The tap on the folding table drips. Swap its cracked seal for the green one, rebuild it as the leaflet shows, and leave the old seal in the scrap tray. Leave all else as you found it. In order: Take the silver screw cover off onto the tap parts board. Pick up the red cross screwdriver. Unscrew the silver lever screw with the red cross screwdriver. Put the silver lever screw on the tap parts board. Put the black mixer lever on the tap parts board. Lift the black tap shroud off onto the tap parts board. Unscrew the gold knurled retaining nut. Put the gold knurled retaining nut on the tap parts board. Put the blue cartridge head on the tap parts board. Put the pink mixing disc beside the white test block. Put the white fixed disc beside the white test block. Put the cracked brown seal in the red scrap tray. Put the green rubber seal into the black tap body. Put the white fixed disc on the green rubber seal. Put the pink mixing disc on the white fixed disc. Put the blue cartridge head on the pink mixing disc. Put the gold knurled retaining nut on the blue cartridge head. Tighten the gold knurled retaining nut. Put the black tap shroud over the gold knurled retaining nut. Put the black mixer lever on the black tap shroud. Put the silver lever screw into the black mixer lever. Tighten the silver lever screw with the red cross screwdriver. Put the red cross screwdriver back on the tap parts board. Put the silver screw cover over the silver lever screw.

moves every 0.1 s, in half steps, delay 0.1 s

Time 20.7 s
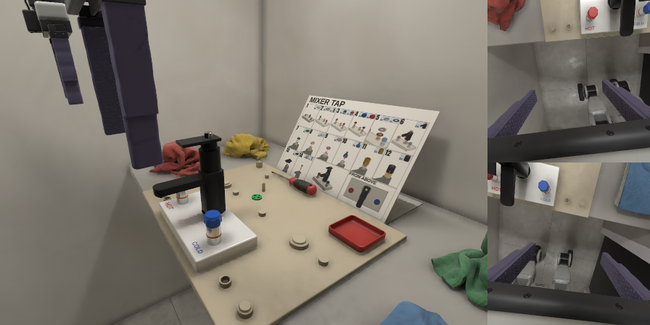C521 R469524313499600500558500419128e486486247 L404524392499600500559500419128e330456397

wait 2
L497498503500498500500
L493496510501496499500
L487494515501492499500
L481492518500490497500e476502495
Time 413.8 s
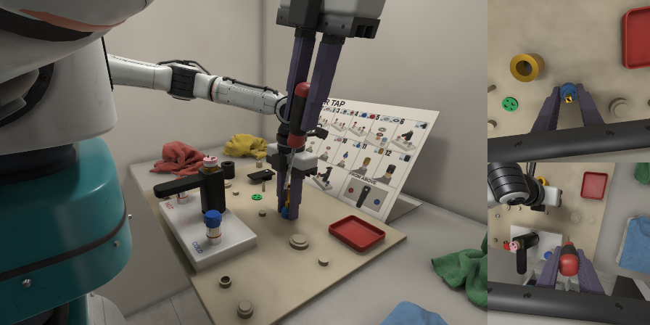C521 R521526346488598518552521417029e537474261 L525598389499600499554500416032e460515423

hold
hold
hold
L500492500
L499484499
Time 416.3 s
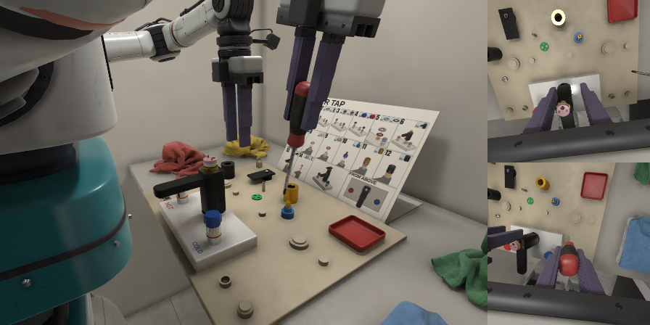C521 R521526346488598518552521417029e537474261 L492548385500600500554500416046e444491439

L435502484
L444504487
L463514491
L485522495
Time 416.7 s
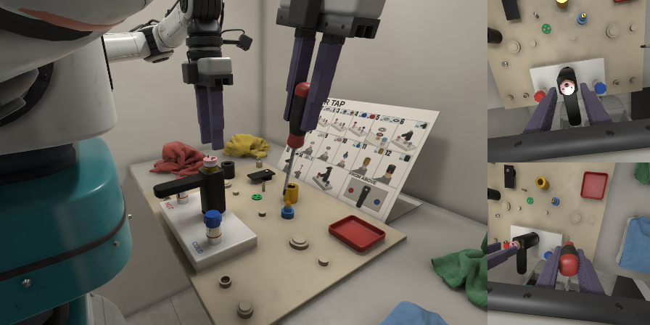C521 R521526346488598518552521417029e537474261 L479548382500600500554500416046e438491443

L496522498
L500516500
L500508500
hold
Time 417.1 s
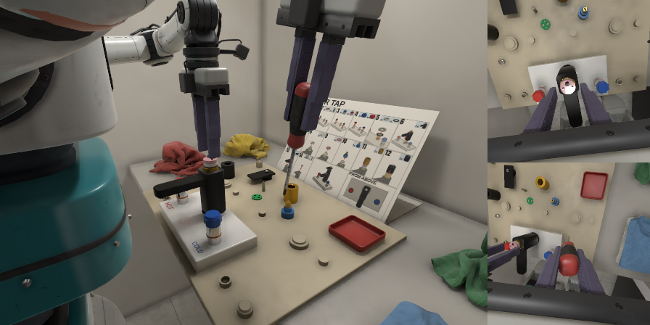C521 R521526346488598518552521417029e537474261 L478553381499600500554500416046e437494443

hold
L501504501
L501506501
L501510501
L503512503
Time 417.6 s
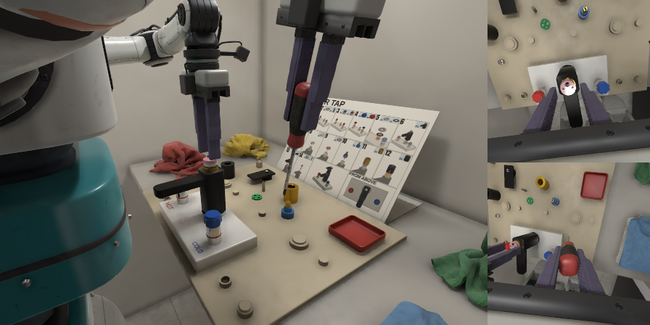C521 R521526346488598518552521417029e537474261 L478553381499600499554500416046e437494443

L503512503
L503510503
L501508501
L499506501
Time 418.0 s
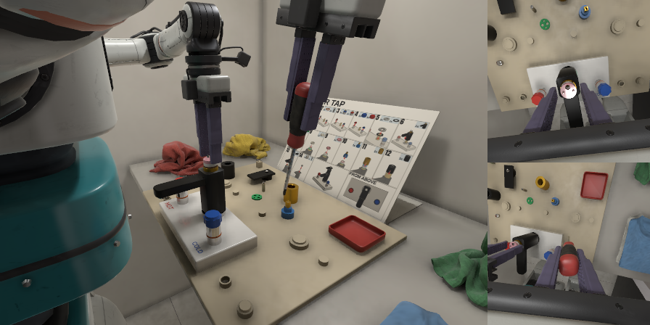C521 R521526346488598518552521417029e537474261 L479556382499600499554500416046e437496444

L499504501
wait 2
L500500500500500500460
L500500500500500500460
L500500500500500500460
